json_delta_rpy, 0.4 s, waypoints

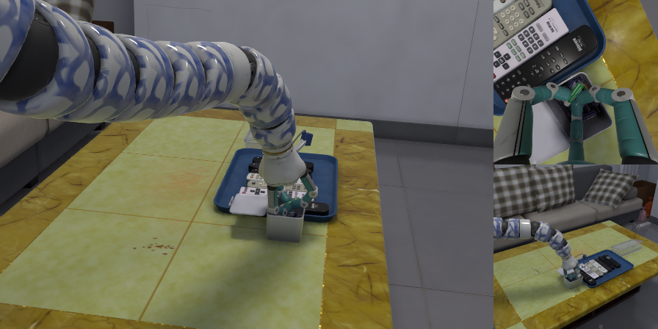R 839 -605 46, 32 -19 -93, -84 -51 -18, 6, tips 0 -16 132, 8 6 130, -5 5 131. Camera -333 -673 594, 92 13 -36, 15 -99 4

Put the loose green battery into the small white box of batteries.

{"arm": {"position": {"x": 0.3, "y": 0.3, "z": 0.5}, "grip": 0.15, "thumb": {"thumb_x": 0.0, "thumb_y": -4.2, "thumb_z": 0.2}, "index": {"index_x": 9.2, "index_y": 4.2, "index_z": 2.1}, "middle": {"middle_x": -12.3, "middle_y": 4.3, "middle_z": 1.0}}}
